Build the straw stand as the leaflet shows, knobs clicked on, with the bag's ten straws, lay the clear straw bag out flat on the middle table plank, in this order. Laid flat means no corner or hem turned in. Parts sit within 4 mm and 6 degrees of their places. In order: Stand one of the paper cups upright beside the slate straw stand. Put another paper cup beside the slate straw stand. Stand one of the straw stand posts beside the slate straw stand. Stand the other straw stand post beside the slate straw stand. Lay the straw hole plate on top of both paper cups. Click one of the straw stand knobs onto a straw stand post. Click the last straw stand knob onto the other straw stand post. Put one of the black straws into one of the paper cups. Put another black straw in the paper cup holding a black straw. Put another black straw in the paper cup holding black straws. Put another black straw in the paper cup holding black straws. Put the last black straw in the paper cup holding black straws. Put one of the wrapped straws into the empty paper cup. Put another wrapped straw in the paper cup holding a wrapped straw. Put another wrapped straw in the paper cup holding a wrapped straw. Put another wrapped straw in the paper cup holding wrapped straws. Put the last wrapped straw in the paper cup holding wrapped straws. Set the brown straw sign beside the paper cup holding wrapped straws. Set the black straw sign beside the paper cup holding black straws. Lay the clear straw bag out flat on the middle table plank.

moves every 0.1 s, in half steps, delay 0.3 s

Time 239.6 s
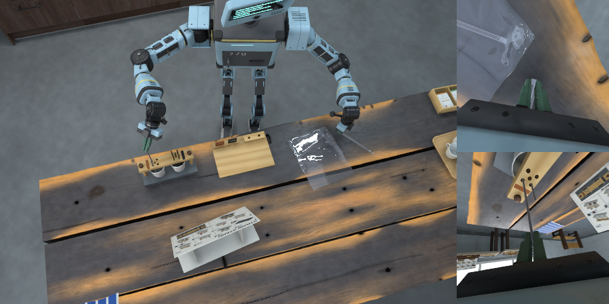C566 R397912440467571437589500454005e392881548 L658984498500600500564500577009e652929575

R500562500 L500498500
R500560500
R501548502
R501532502500500500514
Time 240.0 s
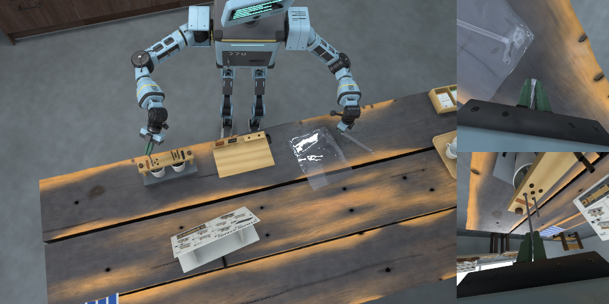C566 R397926440467571437589500454005e392886548 L658982498500600500564500577009e653928575

R500518500500500500505
hold
hold
hold
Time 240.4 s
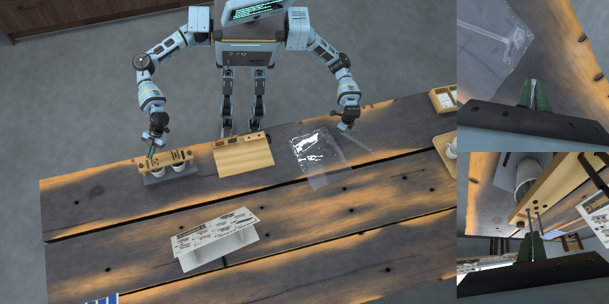C566 R397936440468571437589500454007e392890548 L658982498500600500564500577009e653928575

hold
hold
hold
R508486511500496500500e491486511 L488496497494502499500
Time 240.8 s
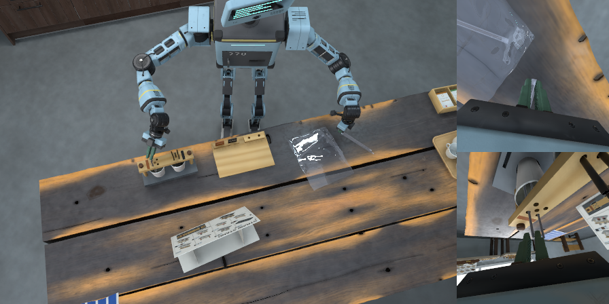C566 R397937440467571437589500454010e392890548 L658982498500600500564500577009e653928575

R520470525500488500522 L475492493488506497500
R541454540500478500500 L460486492479514495500
R564448545500472500500 L446482490474518494500
R588454538500470500500 L439478487469520495500
R606466528502468499500 L437480484469520495500
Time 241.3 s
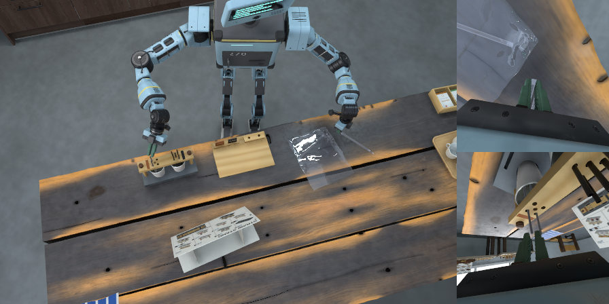C566 R400933443471571435591500459016e390888551 L655981497501600494567504574009e653928577

R611474521502470499500 L438480483469520495500
R613474520502470499500e507490485 L437478484468520493500
R610474522500470500500e509488481 L435476485468520493500
R610474522500470500500e509492479 L435476485468520493500
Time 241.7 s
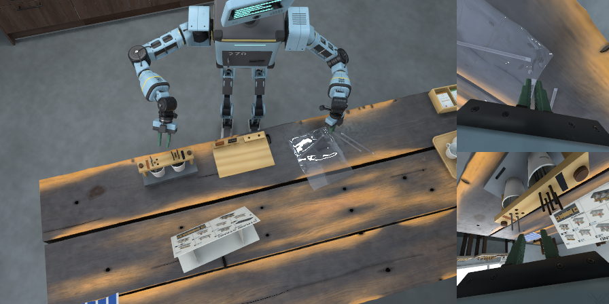C566 R416924451484571431598500478032e387885556 L644977495503597475576514564009e652931585

R612476523502468499500e515494472 L435478488469520495500
R610474522502468499500e518494470 L435476488469520495500
R608472524499470498500e521492468 L435474485468520493500
R611476524500470500500 L435478488468520493500
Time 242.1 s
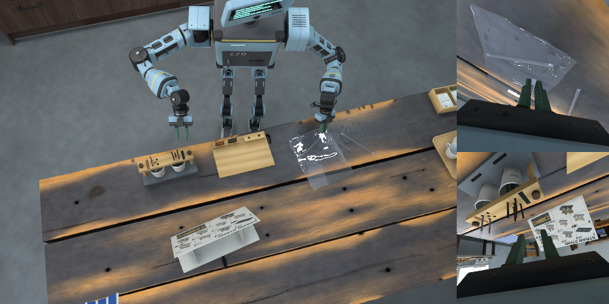C566 R444918456502571429600500503032e389883552 L628971491502586449586524545009e650934591

R610476522500470500500 L435476488468520493500
R608474524502470499500 L435476488469520495500
R609474525502470499500e537488456 L433474486469520495500
R609474525499470498500e545484453 L433474489468520493500
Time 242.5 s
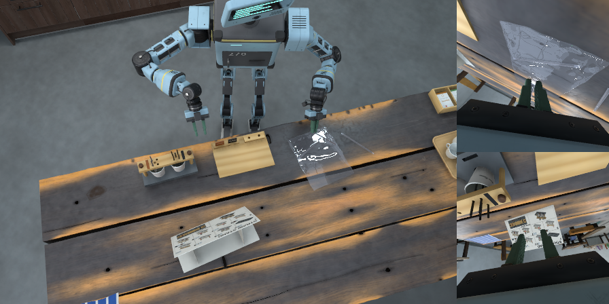C566 R467912462518571432597501526032e394882545 L614966488497572431593528525009e646938596

R612474526499470498500e547486452 L433474489468520493500
R609476525500470500500e551488451 L434474491469520495500
R608472524500470500500 L434472491468520493500
R607472526500468500500 L433474492468520493500
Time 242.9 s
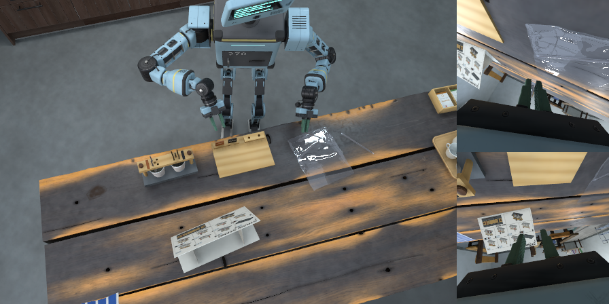C566 R491907467533571437589500546032e402880535 L599960486489555417596527505009e640942599

R609474528500468500500 L433474492469520495500
R607474526500470500500e567484459 L433472492469520495500
R609474525500470497500e572482463 L433474492468520493500
R607474526500470497500e574484466 L434474493468520493500
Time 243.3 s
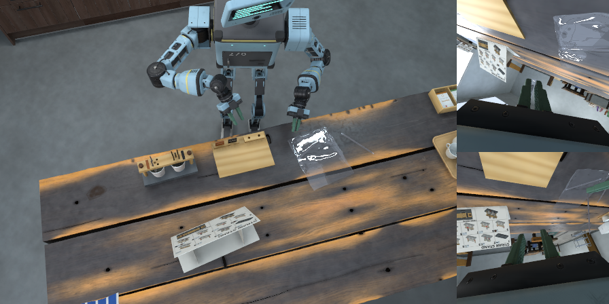C566 R514901473546571446576501565032e414877525 L585954484478535409597521485009e634947601

R606474528500470500500e577486470 L434474493469520495500
R600476527500472500500e577486474 L438476495472520495500
R584478521499476498500 L449478497477516495500
R560486516499482498500 L463486500482510496500
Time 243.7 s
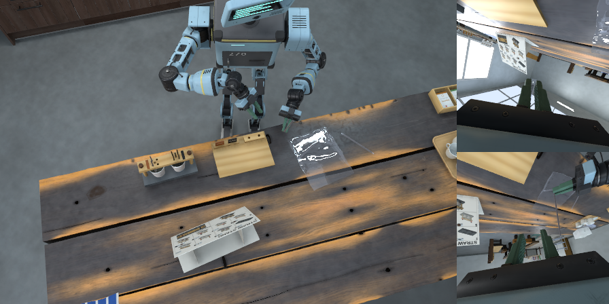C566 R538896479557571458559500581032e430874516 L570948482466515407594511467009e628951600

R537490510500490500500 L476490497489506498500
R519494506500494500500 L486494498494506499500
R508498501 L494498499
R506500501
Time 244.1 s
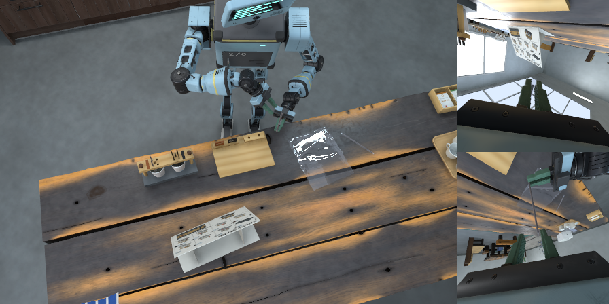C566 R554892483563571468546500589032e444871512 L561944481457501410590501457009e625953597

hold
hold
L500500500
hold
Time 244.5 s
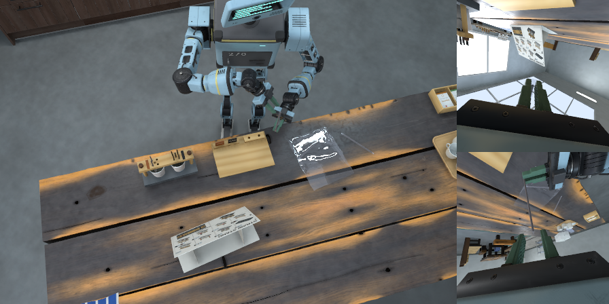C566 R556891484563571469544500590032e447871512 L559944481455500411589500455009e625953595

hold
R507508495500500500488
R516520491
R525530487
R530532486
R525526490
R517518493
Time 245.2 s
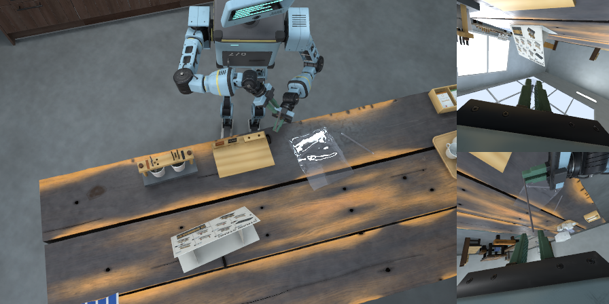C566 R557893483563571469544500590020e448872511 L559944481455500411589500455009e625953595

R509510496
hold
hold
R500500500500500500480
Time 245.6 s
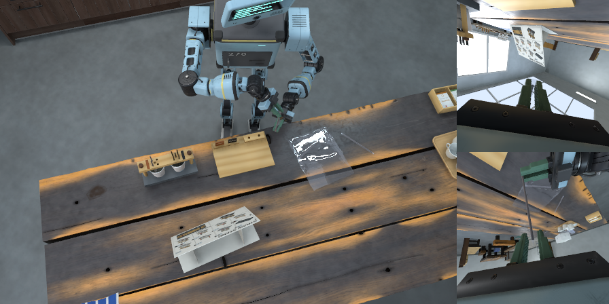C566 R563899481563571469544500590020e453875511 L559944481455500411589500455009e625953595

hold
hold
hold
hold
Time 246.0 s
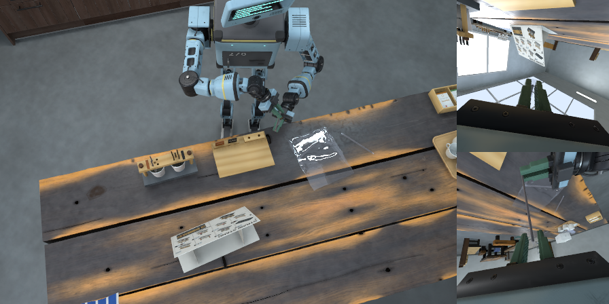C566 R563899480563571469544500590020e453876510 L559944481455500411589500455009e625953595

hold
L500500500500500500517
hold
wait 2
R489498498500504500500 L503500508
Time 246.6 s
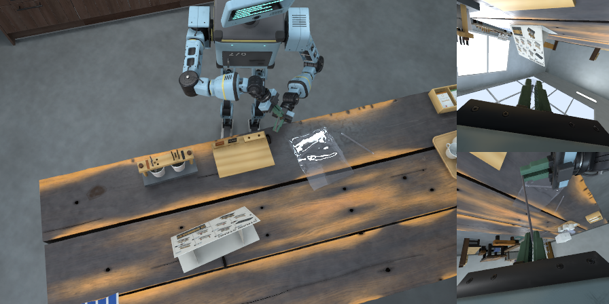C566 R563899480563571469544500590005e453876510 L559944481455500411589500455009e625953595

R468498493500510500500 L511500522
R439496487500518500500e451490508 L518502532503496500500
R411496482500528500500e429488514 L524502534511492502500
R392496479500534500500e421492520 L537508525520488503500
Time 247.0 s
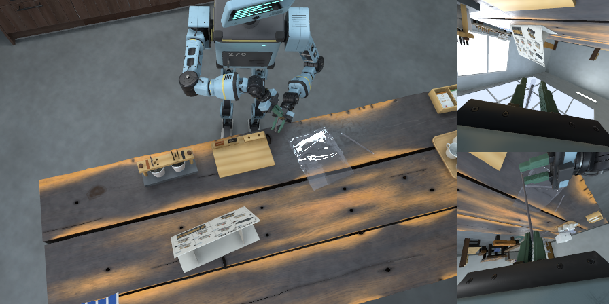C566 R562899480563571468545500589005e453876511 L560944481455500411589500455026e625953596

R385498477500536500500e419496524 L556516509525484504500
R387496476501538502500e425492526 L570518499527482507500
R387496476501538502500e428494530 L575520495530480508500
R385494477500538500500e433494533 L578520496531480505500
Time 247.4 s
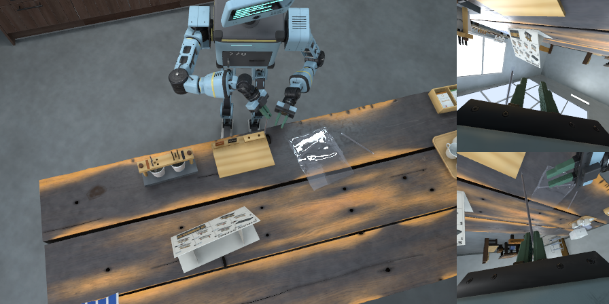C566 R545898477556570457561500579005e439874513 L565945488460507409592505460026e627951604

R383498478500536500500 L578522499531480505500
R384496479501536502500 L576520497532480507500e540472491
R384496479501538502500 L578520499532480507500e542470487
R386494478501538502500 L578520499531480505500e541468485
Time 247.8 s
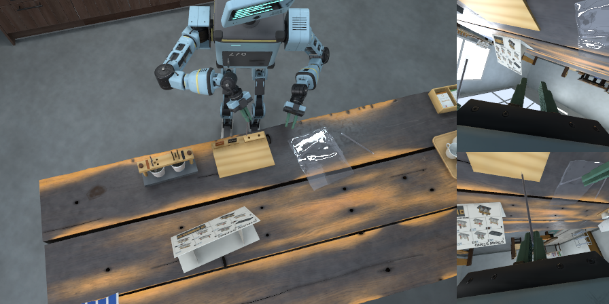C566 R520897471542570443581500559005e423873520 L581949488472526408596517476026e634946605

R384496479501536502500 L576522500531478505500e537470483
R383496481498536501500 L578518499531478505500e536468482
R383498481498538501500 L576520500532480507500
R386496481500538500500 L576520500532480507500
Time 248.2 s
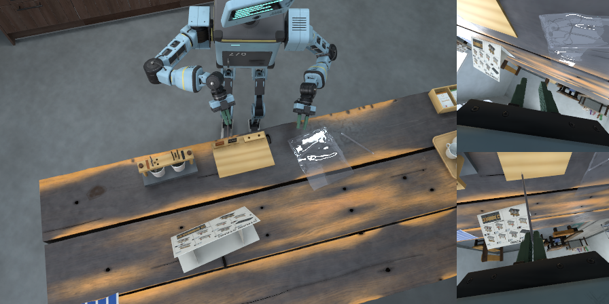C566 R495896467525571434594500535005e410873528 L598954487483546413597525494026e643940603

R386496481501536502500 L576522502532480507500
R384496482501536502500e470496537 L576518502531480505500
R384494482500538500500e473494534 L576518502531480505500
R384494482500538500500e478498528 L576518502532480507500
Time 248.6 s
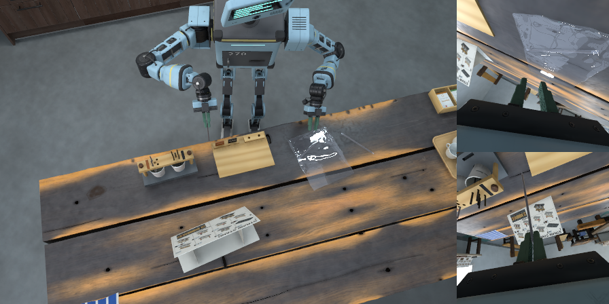C566 R470895462506571429600500508005e400873537 L614958487493564424595528515026e650932599

R384496482500536500500e481502526 L574518504532480507500
R386496481498536501500e485500523 L574518504531480505500
R389496479500536503500 L574518504529480506500
R399504476501530502500 L575520505532480507500
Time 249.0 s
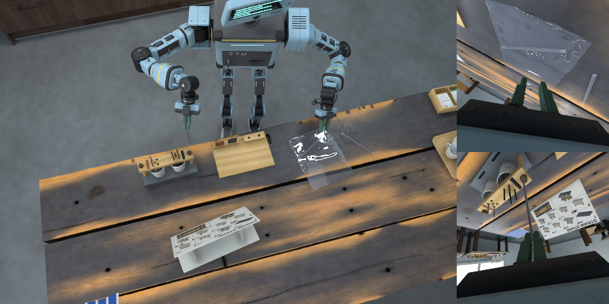C566 R445895458487571431598500481005e394873545 L630963488500580440590527535026e656926594

R417506471500518500500 L575516505532480507500
R431508466498508501500 L572516505531482505500
R439510463 L572516505531482505500
R443512462 L572516505531480505500
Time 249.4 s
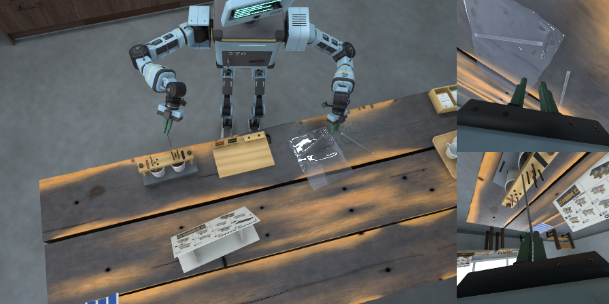C566 R421894454470571437590500457005e392873548 L646967489503592460582521554026e659920587

R449512463 L570514504529480506500
R461512469e504498495 L559512507526482506500
R476508480 L545508505520488503500
R487502489 L530506503513492501500
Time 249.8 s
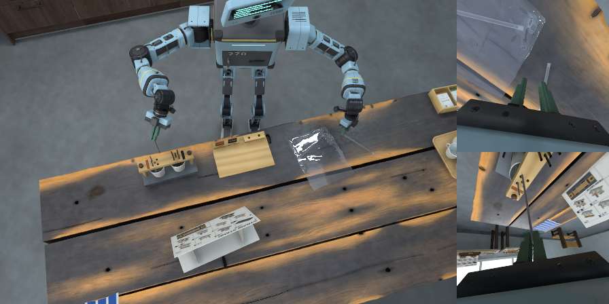C566 R407896446467571438589500454005e392875548 L662970490502598483572510568026e660918577

R495500496 L518504502507494500500
R499500498 L508502501503498500500
L504502499503500500500
hold
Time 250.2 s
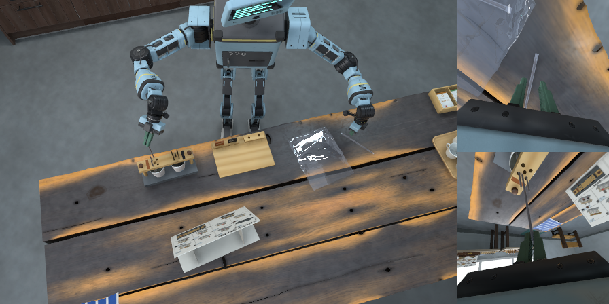C566 R401898441467571437589500454005e392875547 L672972491500600498565501576026e658917568

hold
hold
hold
R504504495 L490514507500500500495
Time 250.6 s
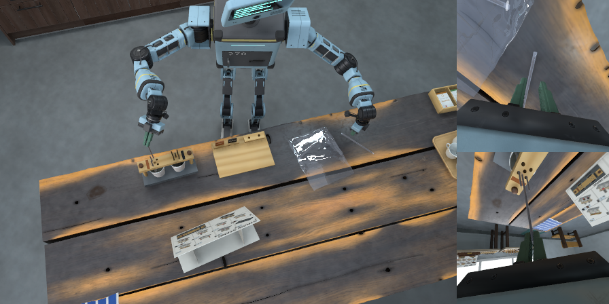C566 R401898441467571437589500454005e393875546 L673973491500600500564500577026e657917566

R507508490 L479532515
R507510490 L466552522500498500500
R503508493 L460562524
R499508496 L470560519
L483548510
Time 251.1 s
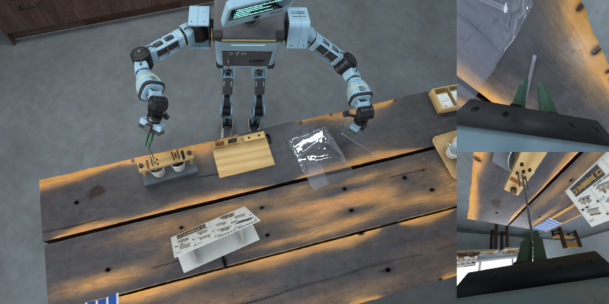C566 R401899440467571437589500454005e393875545 L672975492500600501564500577021e657918568

L493532505
L497522502
L500512500
L500506500
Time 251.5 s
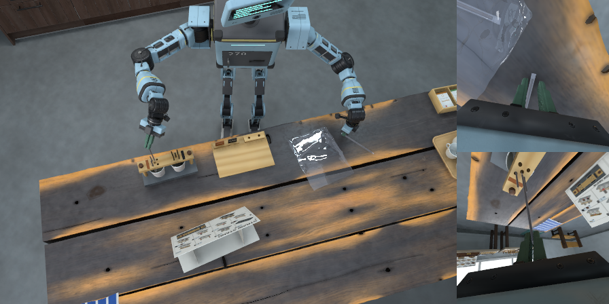C566 R402900439467571437589500454005e394876545 L665988496500600500563500577021e655923572

hold
hold
hold
R499504498
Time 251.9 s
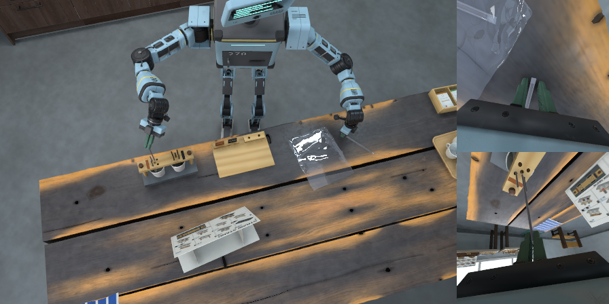C566 R402900439467571437589500454005e394876545 L665991496500600500563500577021e654925572

R498506497 L500500497500500500487
R499508496
R499506496
R498506497
R498506497
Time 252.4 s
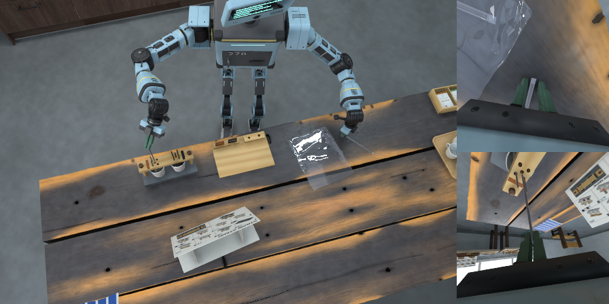C566 R402901438467571437589500454005e394876545 L665991496500600500563500577021e654925572

R500506500
R501506502
R500506503 L498500501500500500497
R501504502
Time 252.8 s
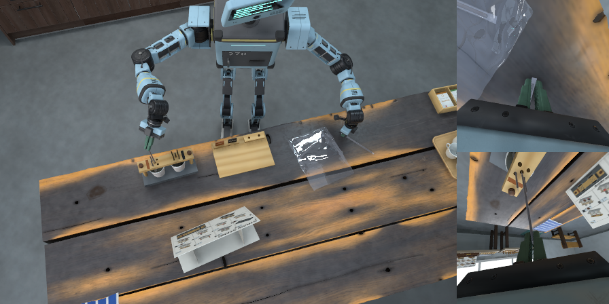C566 R401903437467571437589500454005e394876544 L665991496500600500564500577009e654925572

L500500500
hold
hold
hold
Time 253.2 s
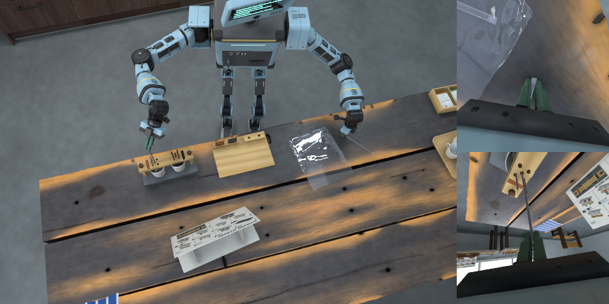C566 R401904438467570437589500454005e394877544 L664991496500600500564500577009e654925572

R500514500 L500486500
R500530500 L500472500
R498544501 L500464500
R500548500 L500466500
R500556500 L500476500
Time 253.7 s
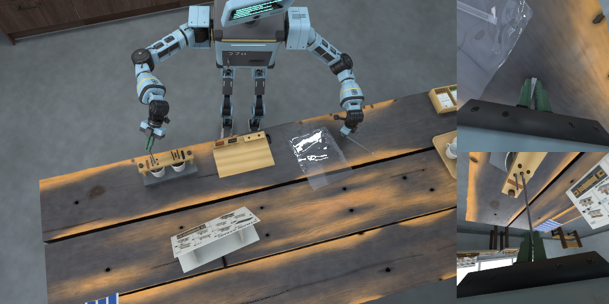C566 R402905438467570437589500454005e394877544 L664990496500600500564500577009e654925572

R500560500 L500486500
R500564500e500516500 L500492500
R500564500
R501562502
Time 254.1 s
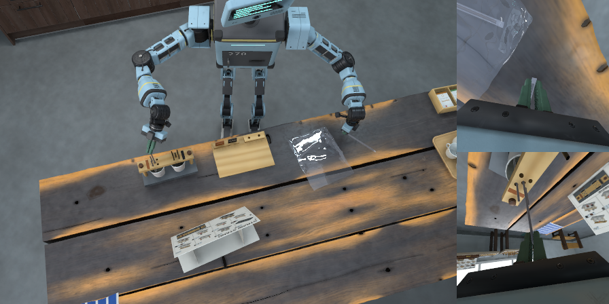C566 R402915438467571437589500454005e394881545 L665983496500600500563500577009e656922573

R501560502
R500548500
R500532500500500500515
R501516502500500500505
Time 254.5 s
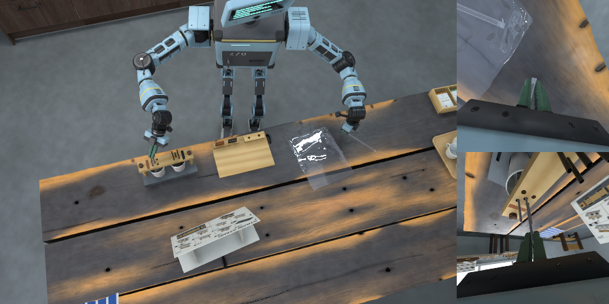C566 R402929438467571437589500454005e394886545 L665982496500600500563500577009e657922573

hold
R500500500
hold
hold
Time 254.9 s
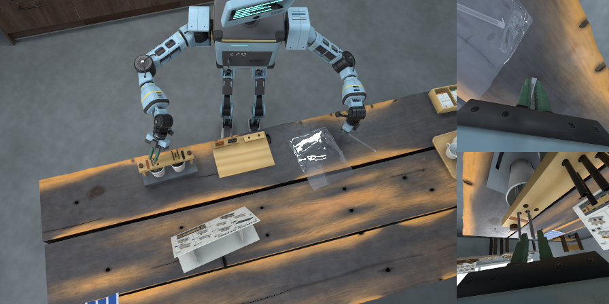C566 R402936438467571437589500454019e394889545 L665982496500600500563500577009e657922573

hold
R508486511500494500500 L488496497494504499500
R517472524500488500522 L474492494488508497500
R537454538500480500500 L457484491479514495500
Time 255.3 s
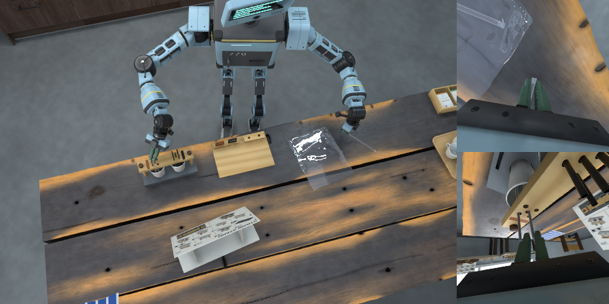C566 R402936438467571437589500454010e394889545 L665982496500600500563500577009e657922573

R561448545502472499500 L443482489472518495500
R585454540502470499500e483478524 L436478487469518495500
R603468530502470499500e495482506 L433478486468518493500
R609474525502468499500 L432478485468520493500
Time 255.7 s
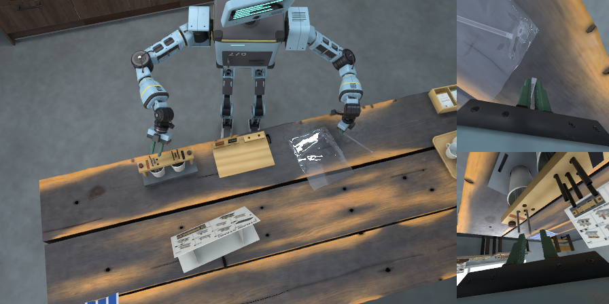C566 R406931442473570434592500462029e391886550 L659981495502600492568505573009e658922577

R610474522500468500500 L431478486468522493500
R607476522500470500500 L432478487471520494500
R609474525502470499500 L430478488469520495500
R609474525502470499500e514488475 L431476486468520493500e492514523
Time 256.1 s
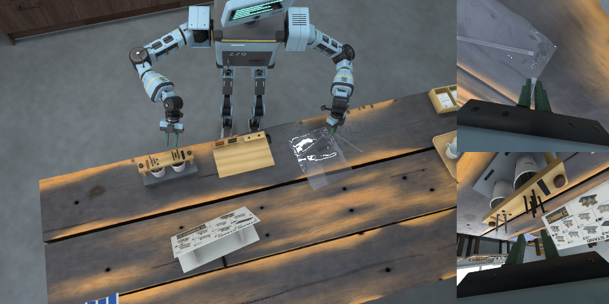C566 R429922450490571430599500487032e389883552 L643975492503594465579518558009e658922585

R608474524499470498500e517486473 L432476487468520493500
R608474524499470498500e521488470 L430476488469520495500
R606476525502470499500 L430476488469520495500
R607476526500468500500 L430476488468520493500
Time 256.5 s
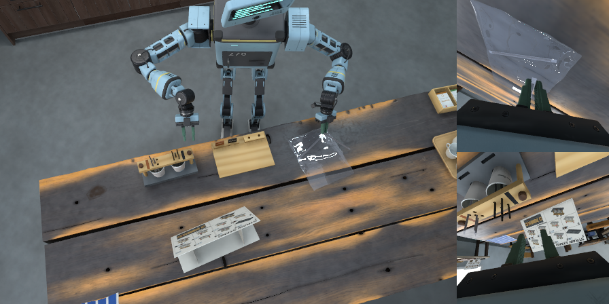C566 R449917455504571430600500506032e392882548 L630971489502585447587525543009e657925591

R607476526500470500500 L430476488468520493500
R607472526500470500500e537486456 L430474488468520493500
R607474526502470499500e540482456 L429474490468520493500
R606476528502470499500e546484457 L430474491469520495500
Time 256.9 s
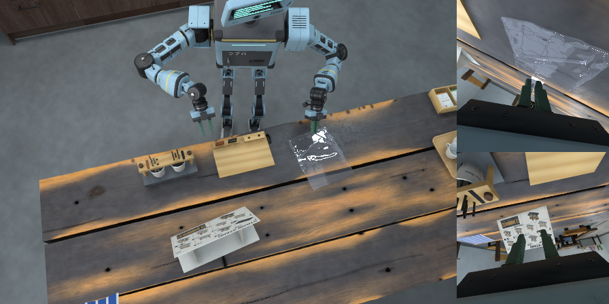C566 R476911462522571433595500531032e397880540 L613965487495568427594528521009e652931595

R607472526499468498500e549486458 L428472492469520495500
R606474528500468500500e553486457 L428476492468520493500
R606474528500470500500e559486458 L428474492468520493500
R606472528500470500500e562484460 L430470491468520493500
